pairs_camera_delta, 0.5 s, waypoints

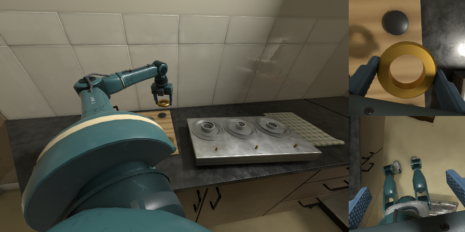R 377 8 10, 0 83 56, 50 49 -72, 110. L -64 -82 706, 3 71 70, 99 9 -13, 78. Base. Head 60 34. Camera 492, 0 -83 -56

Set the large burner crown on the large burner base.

R: position x=+0 y=+0 z=+0 | L: position x=+165 y=+53 z=-84 rotation rx=-0.2 ry=+14.6 rz=+10.2 grip=-10 | base forward=+0 left=+0 turn_left=+0.0
